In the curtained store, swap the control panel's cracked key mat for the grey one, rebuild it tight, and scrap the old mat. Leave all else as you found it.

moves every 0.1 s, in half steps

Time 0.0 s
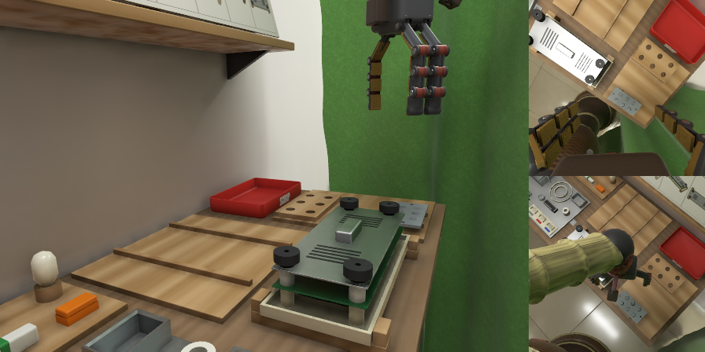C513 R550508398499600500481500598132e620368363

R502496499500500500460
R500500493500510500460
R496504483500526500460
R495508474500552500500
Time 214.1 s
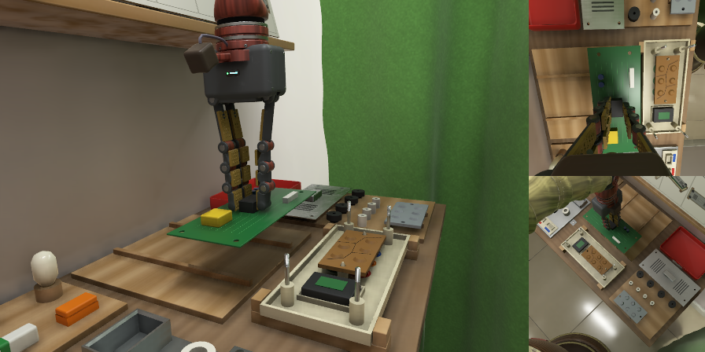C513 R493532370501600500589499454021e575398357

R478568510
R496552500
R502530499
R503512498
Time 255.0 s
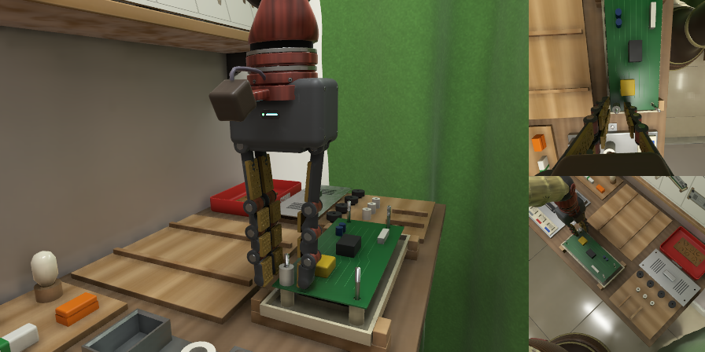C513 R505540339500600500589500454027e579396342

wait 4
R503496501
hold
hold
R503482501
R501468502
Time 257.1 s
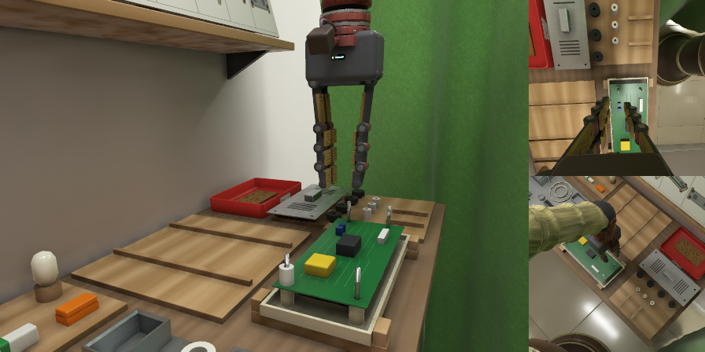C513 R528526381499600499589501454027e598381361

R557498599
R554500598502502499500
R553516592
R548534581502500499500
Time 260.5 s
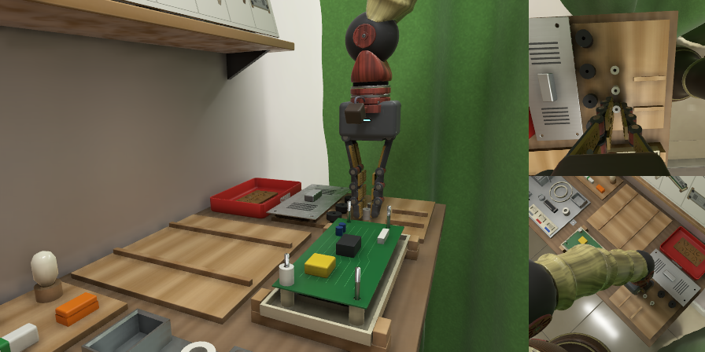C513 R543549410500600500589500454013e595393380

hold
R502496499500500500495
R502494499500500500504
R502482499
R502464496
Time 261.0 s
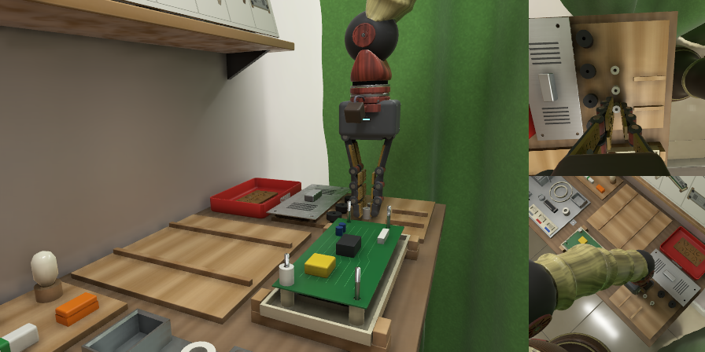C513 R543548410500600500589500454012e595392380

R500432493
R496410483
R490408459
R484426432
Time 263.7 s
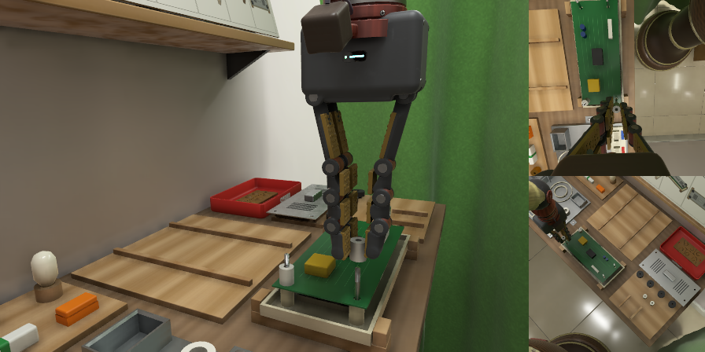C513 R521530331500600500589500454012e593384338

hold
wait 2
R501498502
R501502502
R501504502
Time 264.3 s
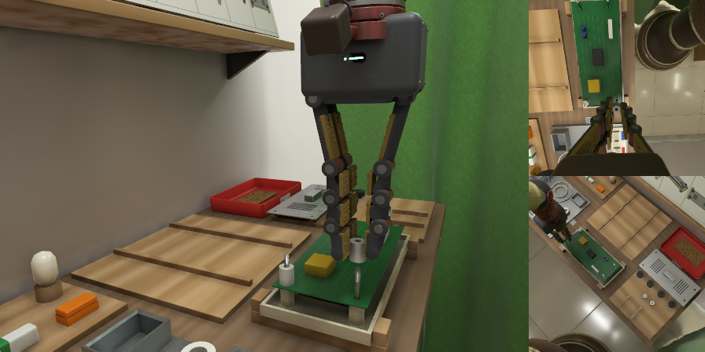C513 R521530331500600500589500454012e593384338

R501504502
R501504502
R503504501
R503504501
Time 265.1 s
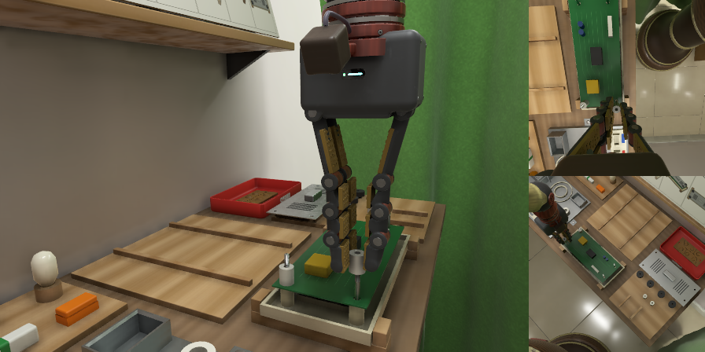C513 R521533331500600500589500454012e591386338

R501506502
R501508502
R501510502
R501508502
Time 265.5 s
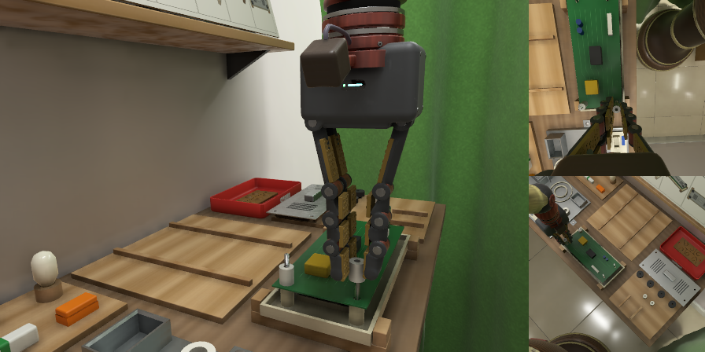C513 R521535331500600500589500454012e590387338

R501510502
R501510502
R501510502
R501508502
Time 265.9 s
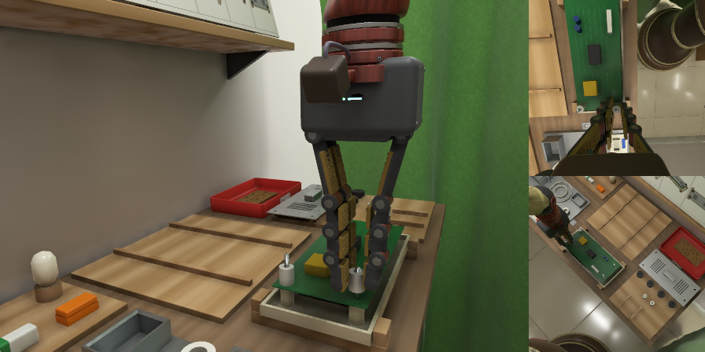C513 R521538331500600500589500454012e589388338

R501508502
R501508502
R501508502
R501506502
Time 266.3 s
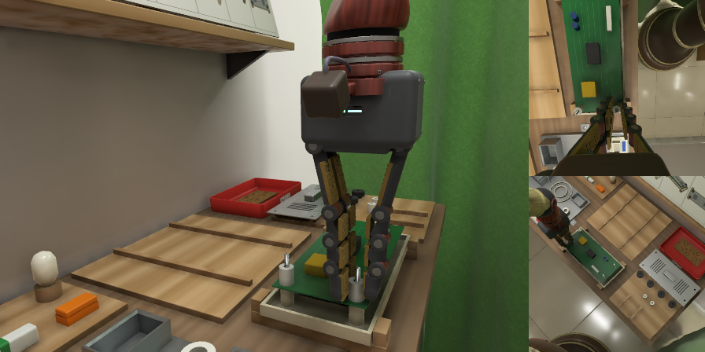C513 R521540331500600500589500454012e587389338

hold
hold
R501498502
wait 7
R501496502500500500515
hold
hold
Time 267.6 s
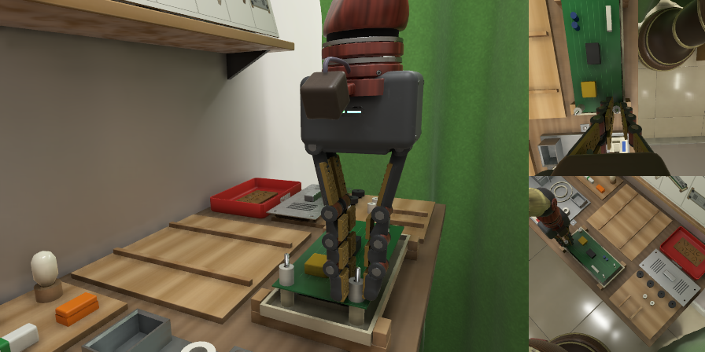C513 R521540331500600500589500454013e587390338

hold
hold
hold
R503498501
hold
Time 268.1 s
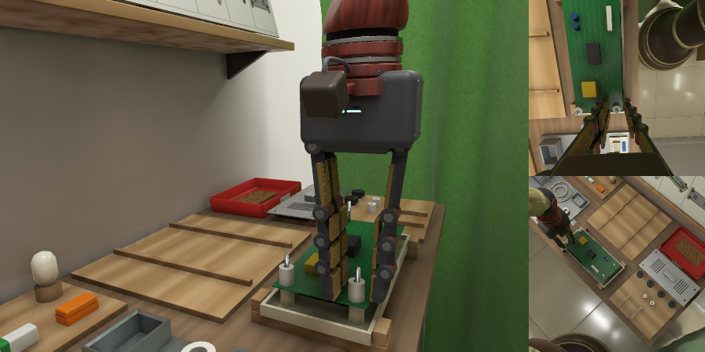C513 R521540331500600500589500454027e587389338

hold
hold
R503486501
R502472503
R502452503
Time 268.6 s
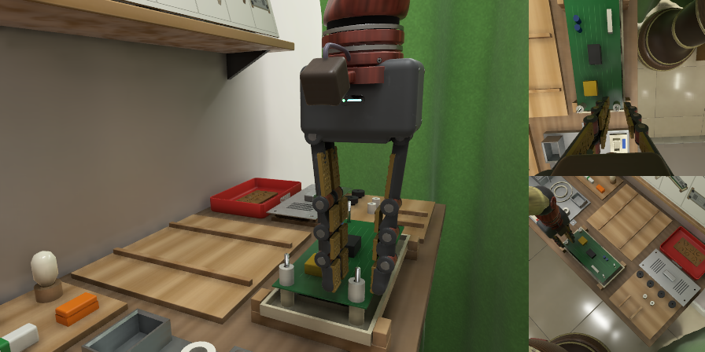C513 R521537331500600500589500454027e589388338

R507442510
R512446533
R520458561
R527476590
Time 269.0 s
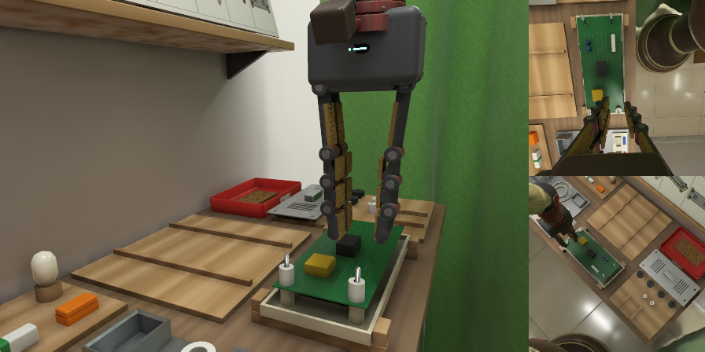C513 R524527339500600500589500454027e595382341

R531488604
R535496609
R535498609
R535498609
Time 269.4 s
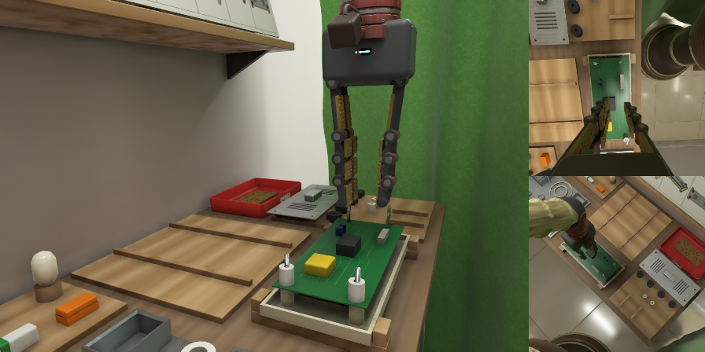C513 R530527362499600499589500454027e600380351

R537498609
R537498609
R536498608
R534498607
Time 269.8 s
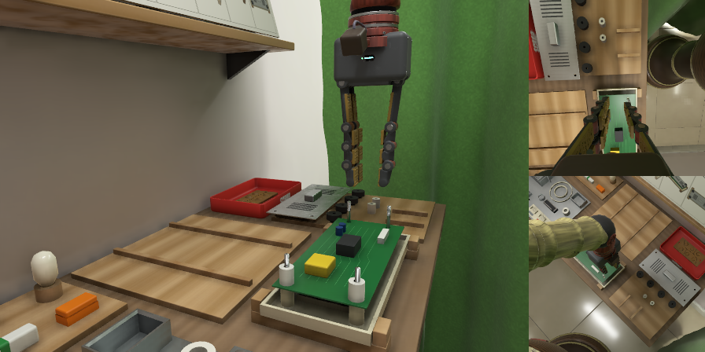C513 R537527384500600499589500454027e603379361

R535498606502500499500
R535498609
R535502606
R534518600
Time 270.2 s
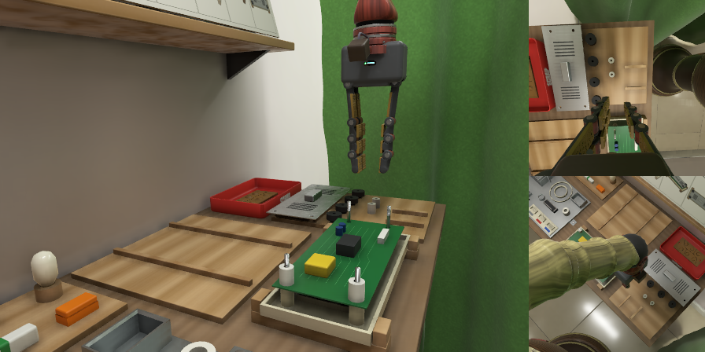C513 R543527404500600499589500454027e605380371

R530536587
R521554562
R514564536
R507554515
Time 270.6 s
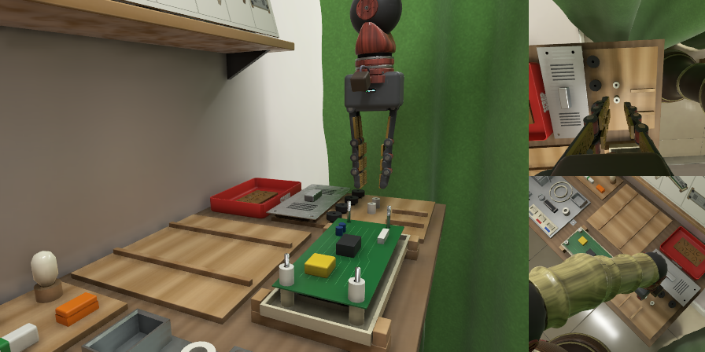C513 R547539418500600499589499454027e602387381

R504534502
R502514499
hold
hold
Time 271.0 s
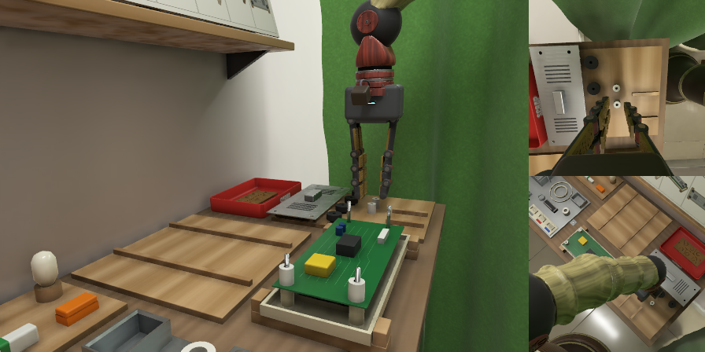C513 R547542418500600500589500454027e600389383

hold
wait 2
R502496496
hold
R502496496
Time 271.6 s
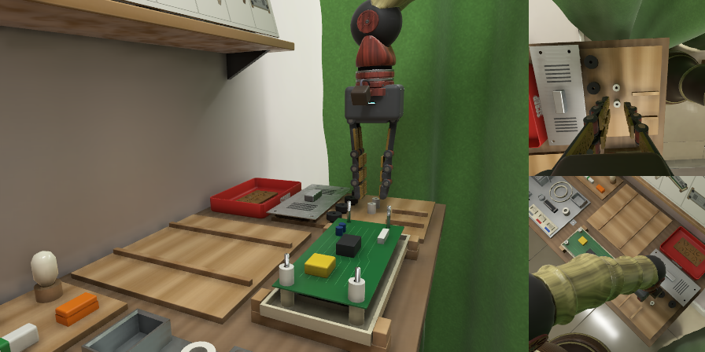C513 R547542418500600500589500454027e600389382

hold
hold
R503510498
R503522498
R503530498
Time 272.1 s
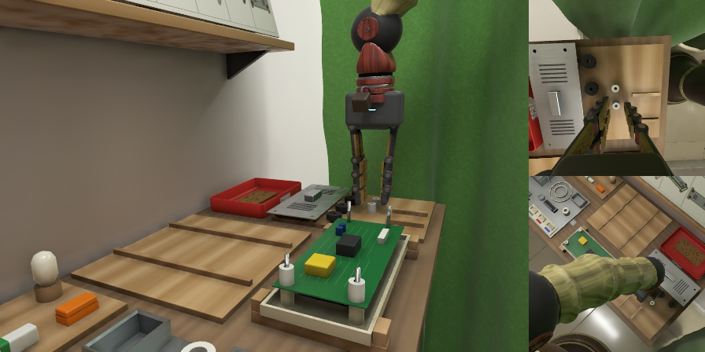C513 R548546418500600500589500454027e599391383

R502524499
R503514498
hold
hold
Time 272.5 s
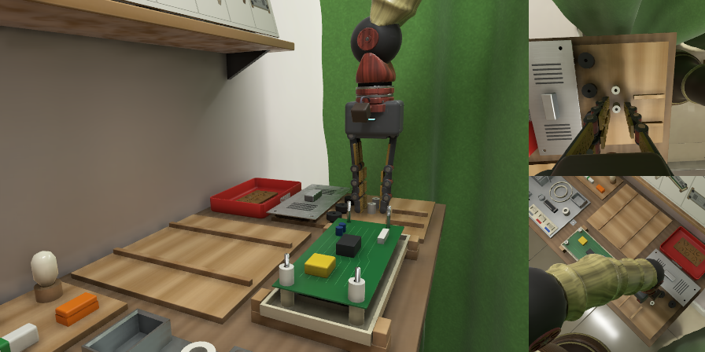C513 R548549418500600500589500454027e597393384

hold
R502496499
R502496499500500500481
hold
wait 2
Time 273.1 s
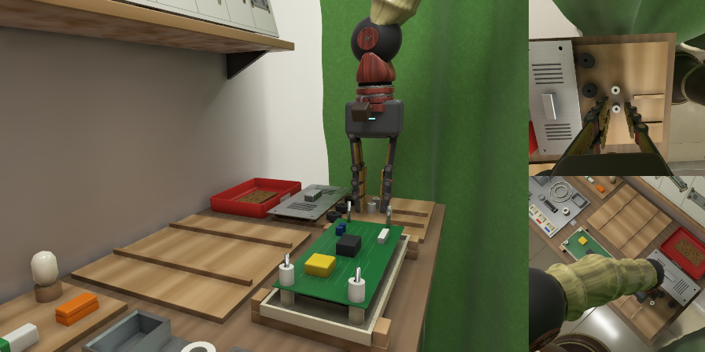C513 R548549418500600500589500454026e597393384

hold
hold
hold
hold
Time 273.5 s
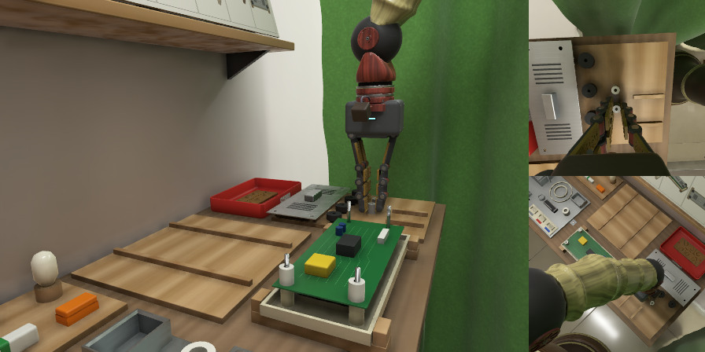C513 R548548418500600500589500454013e597393384

R502496499500500500495
R502496499500500500504
R502490499
R502478499
R501452497
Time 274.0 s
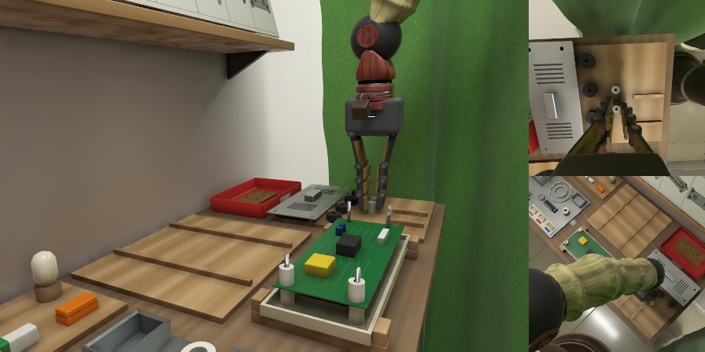C513 R548547418500600500589500454012e598392384

R502424492
R499408477
R497414452
R493436426
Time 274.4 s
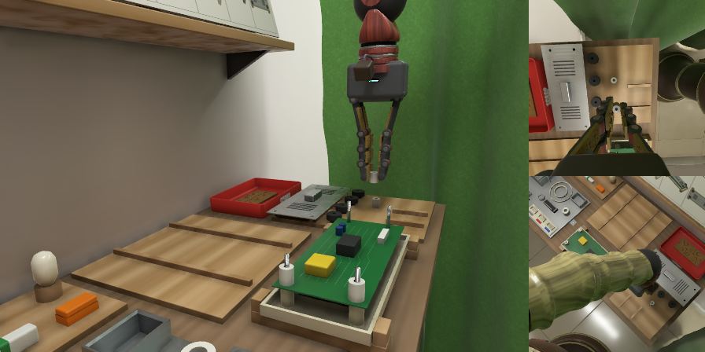C513 R547531413500600500589501454012e605382376

R487462403
R487484392
R486496387
R489502395498500501500
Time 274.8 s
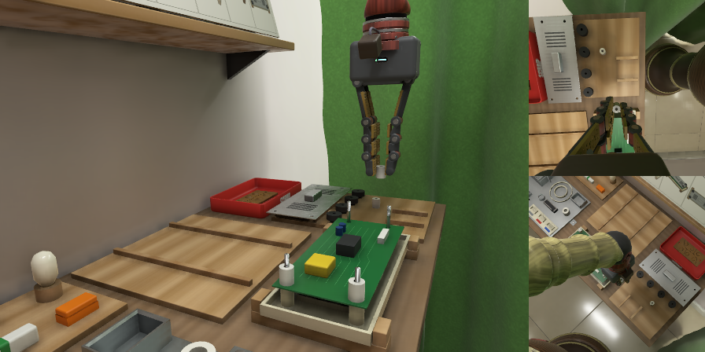C513 R544526392500600501589500454012e607378365

R491506406
R495510429
R498514456
R499514479
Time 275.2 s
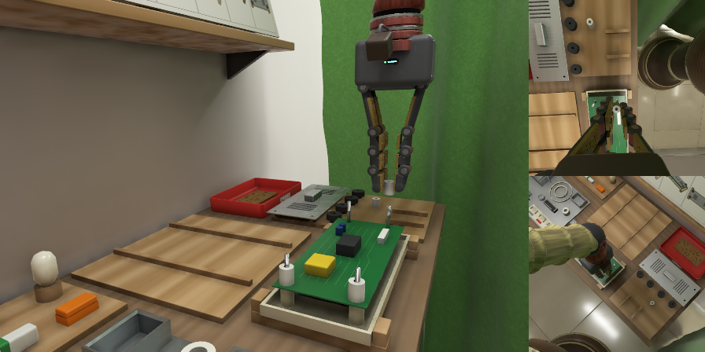C513 R542529377500600501589500454012e606378359

hold
hold
hold
hold
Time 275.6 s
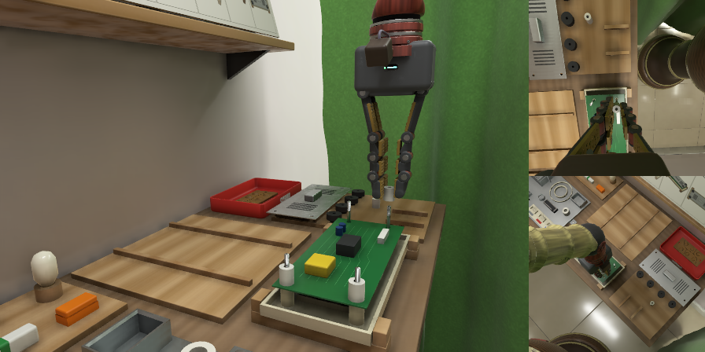C513 R542530376500600500589500454012e605378359

hold
hold
R502500499
R502502499
R502504499
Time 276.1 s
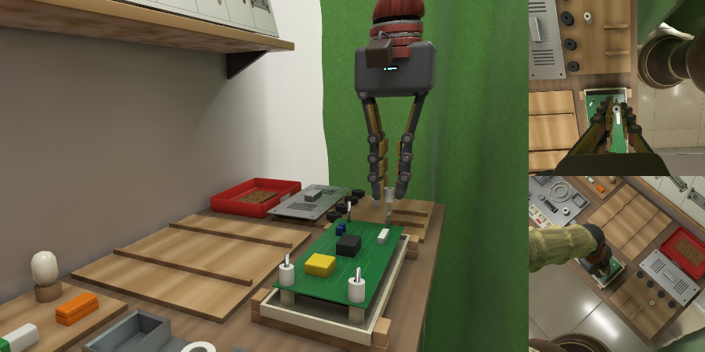C513 R542530376500600500589500454012e604379359

R502504499
R503504501
R503502501
R502502499
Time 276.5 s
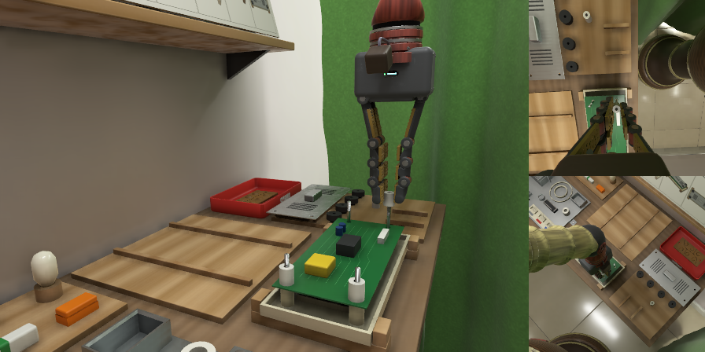C513 R542532377500600500589500454012e604379359

R502502499
R502502499
R502502499
R502506499
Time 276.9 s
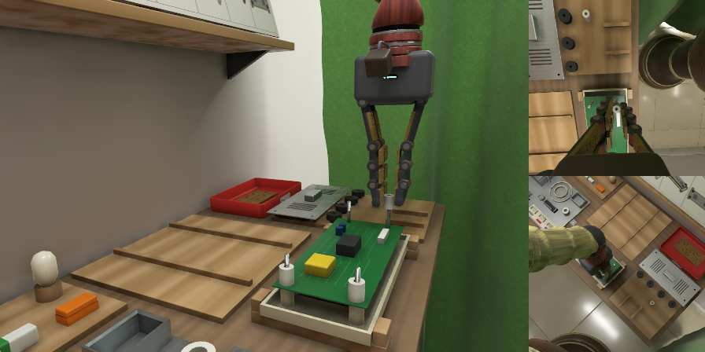C513 R542533376500600500589500454012e603380359

R502508499
R502508499
R502508499
R502508499
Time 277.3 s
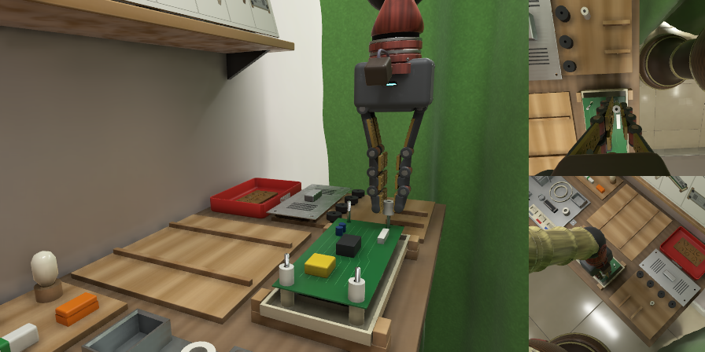C513 R542535376500600500589500454012e601381360

R502508499
R502508499
R503510501
R502510499
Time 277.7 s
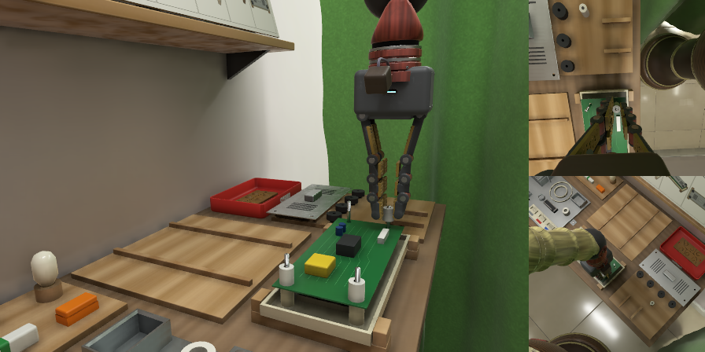C513 R542538376500600500589500454012e600383360

R503510498
R503508498
R502508499
hold
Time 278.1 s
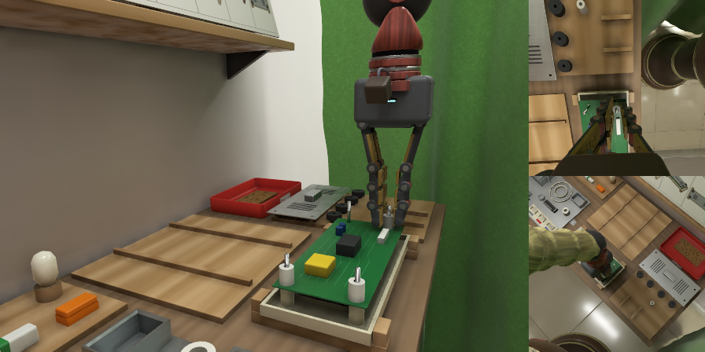C513 R542540376500600500589500454012e598384361

R503500501
hold
hold
R502498499
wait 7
R502496499500500500515
hold
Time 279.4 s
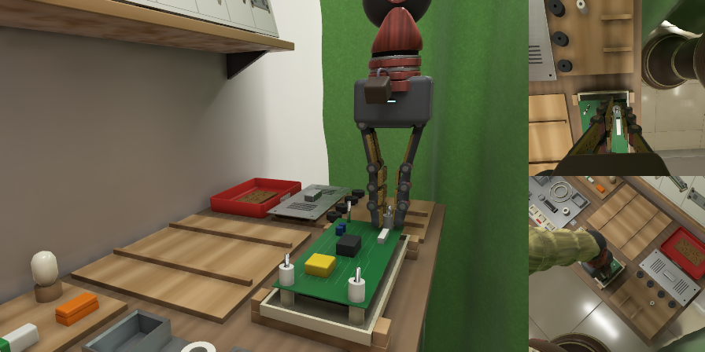C513 R542540376500600500589500454012e598384361

hold
hold
hold
hold
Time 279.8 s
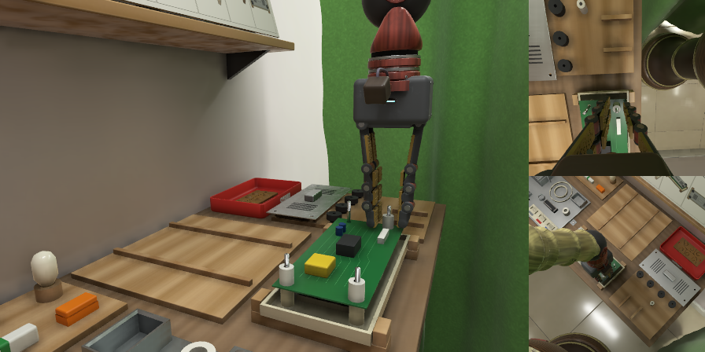C513 R542540376500600500589500454028e598384361

hold
hold
R503484501
R503468501
R504448502
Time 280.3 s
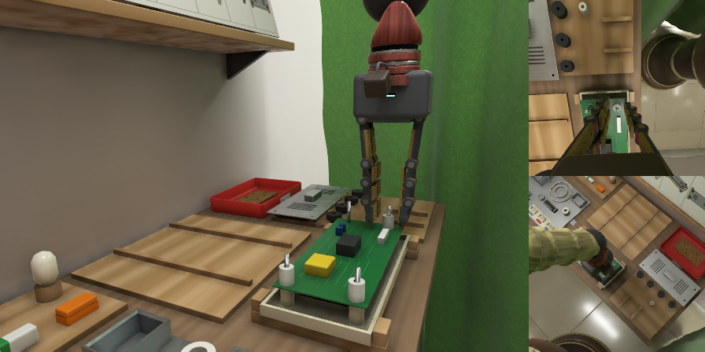C513 R542537377500600500589500454027e600382360

R507440510
R510446541
R516462576
R521480603
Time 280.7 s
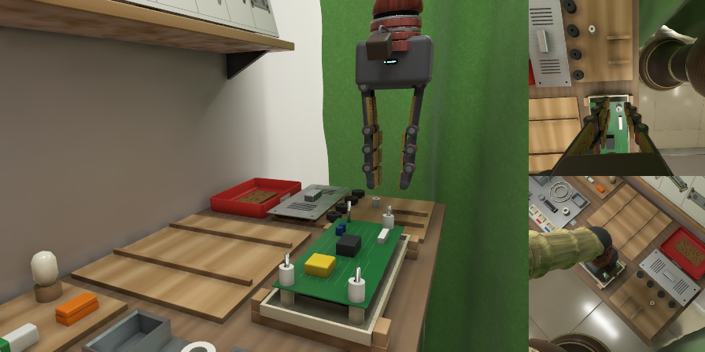C513 R544527384500600500589500454027e607377362

R522492615
R524498618
R526500617
R524512611
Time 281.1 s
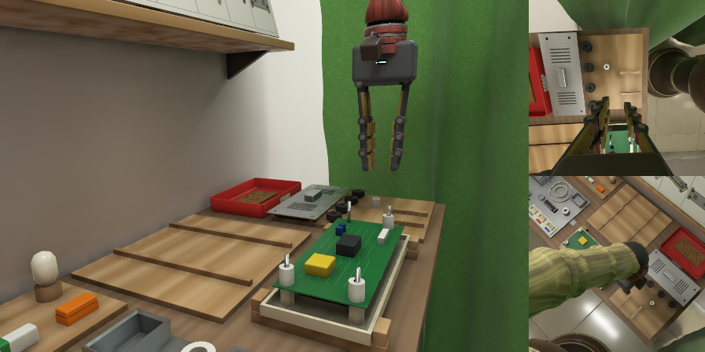C513 R548527408500600499589500454027e608379373

R522528600
R517552575
R512568547
R508560519
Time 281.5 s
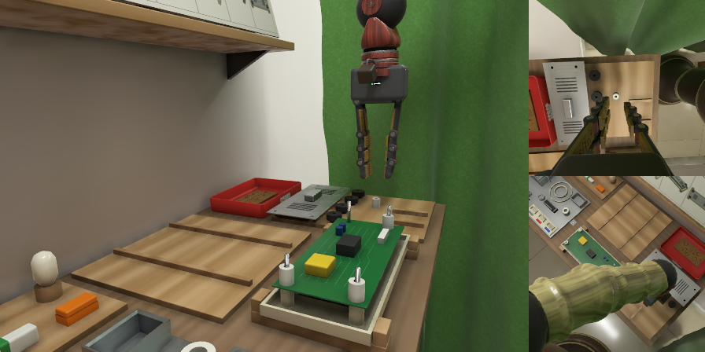C513 R551536425500600499589499454027e604387384

R503540505
R502516499
hold
hold
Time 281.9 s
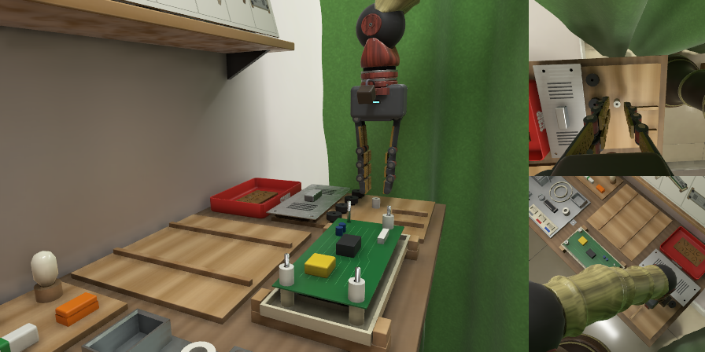C513 R552542426500600500589500454027e602390387

hold
R502510499
R502524496
R502530496
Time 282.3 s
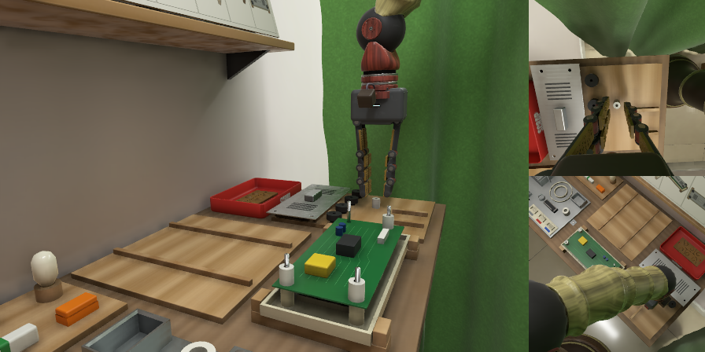C513 R552545426500600500589500454027e601391387

R502526499
R503514498
hold
R502494499
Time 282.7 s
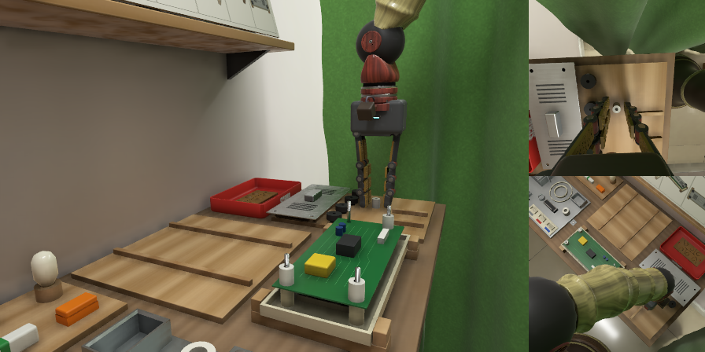C513 R552549426500600500589500454027e599394389

hold
hold
hold
R502496499500500500480
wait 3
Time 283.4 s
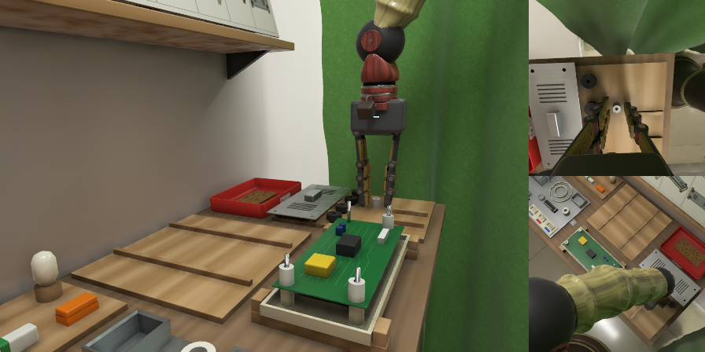C513 R552548426500600500589500454027e599394389

hold
hold
hold
hold
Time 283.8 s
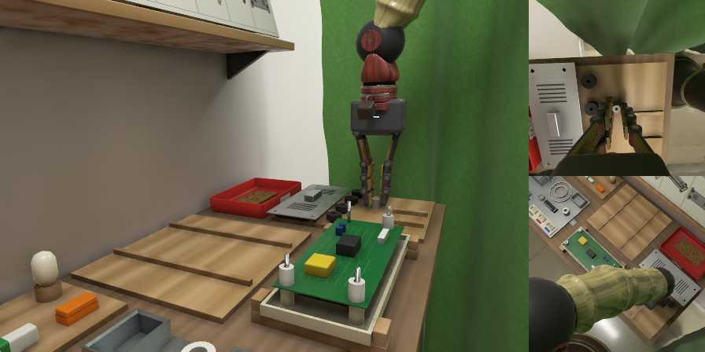C513 R552548426500600500589500454013e599394389

hold
hold
R502490499500500500504
R502480499
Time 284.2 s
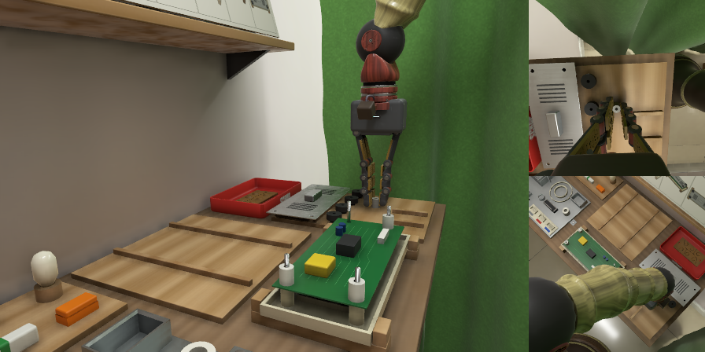C513 R552548426500600500589500454012e600393388

R501458497
R501432494
R495414482
R484414465
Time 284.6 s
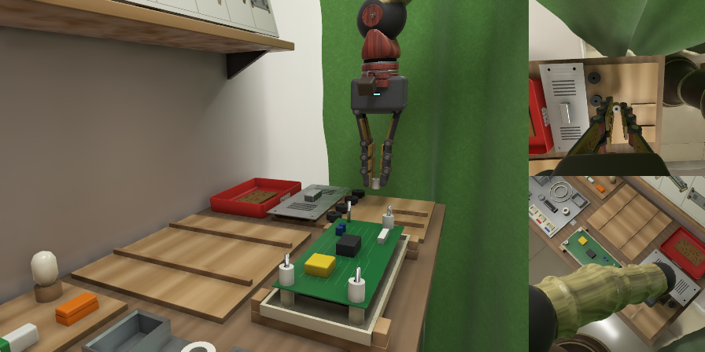C513 R551536424500600500589500454012e605386384

R473432444
R461456425
R457478411
R453490406
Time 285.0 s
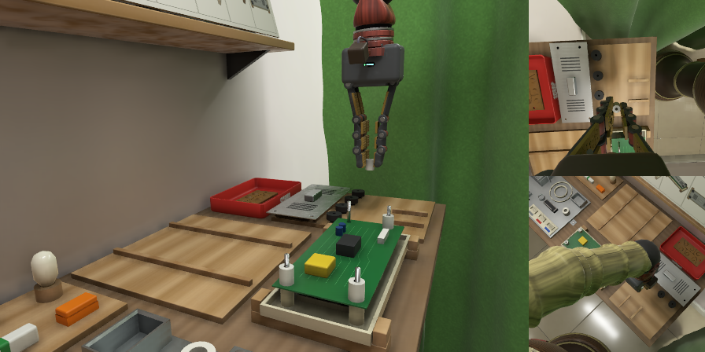C513 R544527410501600501589500454012e605381374

R454498403
R455500405
R458502413
R464504423
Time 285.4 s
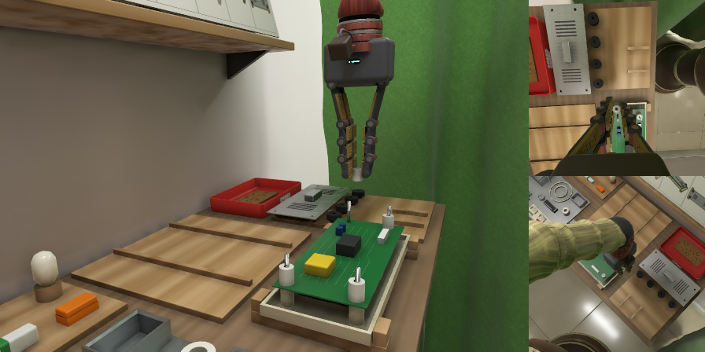C513 R534527391501600501589500454012e601381365

R475510443
R484512465
R493510485
R500504496
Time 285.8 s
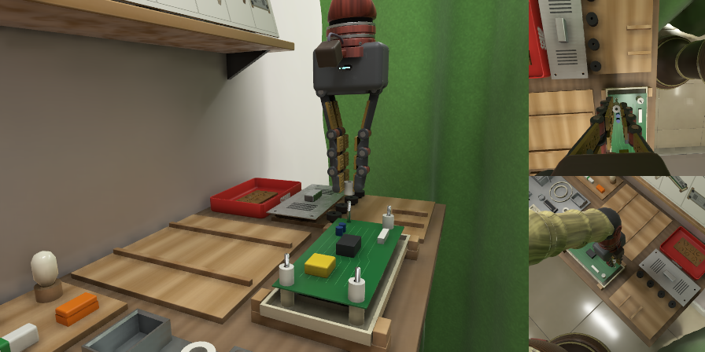C513 R530529383501600500589499454012e597383362

hold
hold
hold
hold
R502500499
